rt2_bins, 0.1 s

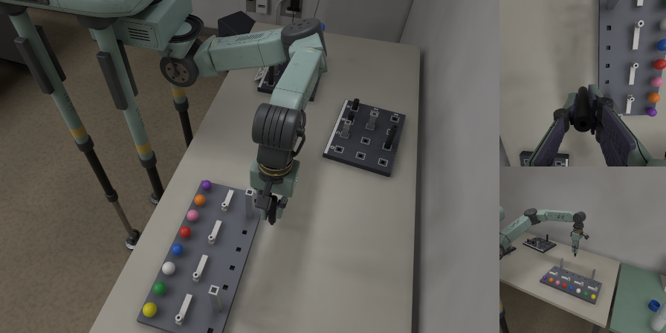R 583 -384 189, 1 -1 -100, -100 5 -1, 16. Base. Camera 667 -814 876, -19 60 -78, 96 28 -1

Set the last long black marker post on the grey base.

0 134 146 125 128 128 126 255 128 128 128
